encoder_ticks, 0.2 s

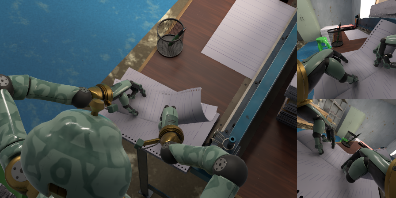R joints 106 4 44 105 16 46 -39, 430 55 32, 17 32 -93, 93 27 26, 0, tips 18 37 67, 15 38 104, 5 36 62. L joints 95 61 54 114 17 23 -51, 437 140 33, 11 -61 -78, -98 -17 0, 32, tips 15 -7 105, 14 -68 106, 5 -37 61. Torso joints 658. Camera -34 -206 1309, 35 23 -91, 54 -84 -1
3249,2094,2548,3247,2231,2570,1606,0,18,37,67,15,38,104,5,36,62,3125,2741,2663,3346,2236,2312,1469,32,15,-7,105,14,-68,106,5,-37,61,658

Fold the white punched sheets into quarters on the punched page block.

3260,2093,2549,3250,2241,2565,1604,0,19,38,68,15,39,104,5,36,62,3123,2735,2658,3339,2242,2308,1468,32,13,-9,105,12,-68,106,5,-37,61,657
